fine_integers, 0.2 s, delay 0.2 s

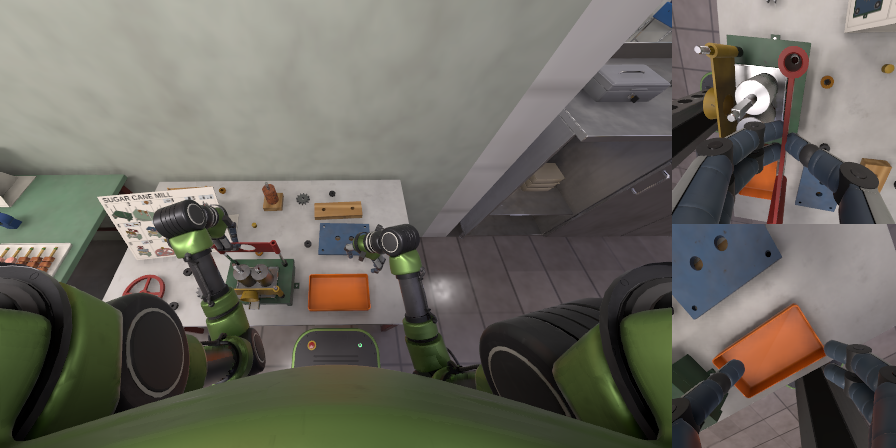R 377 -90 221, -2 2 -100, -47 -88 -1, 71, tips 0 -45 145, 12 44 147, -12 44 147. L 412 324 292, -9 -9 -99, 100 1 -9, 0, tips 0 8 144, 12 -6 146, -12 -7 146. Base. Head 0 60. Camera 99 1 954, 50 0 -87, 0 -100 0
37698,-9028,22100,-30381,7530,381,7145,0,-4475,14542,1151,4393,14651,-1152,4367,14664,41204,32422,29179,-21956,-22322,1991,0,0,772,14403,1152,-645,14556,-1151,-669,14634,0,0,0,-10,10458

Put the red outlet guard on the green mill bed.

37680,-9038,22108,-30377,7531,375,7260,0,-4501,14542,1151,4428,14652,-1152,4470,14660,41232,32363,28030,-22002,-22359,2143,0,0,-2032,12697,1152,1850,13057,-1151,2025,13036,1,2,-1,2,10459
